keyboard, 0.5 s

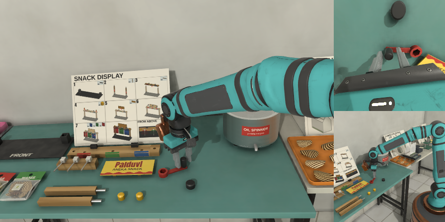R -9 608 728, 0 100 1, -82 0 -57, 38. Camera 641, -5 48 87, 99 11 0

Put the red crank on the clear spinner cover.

> f4 w1 x38
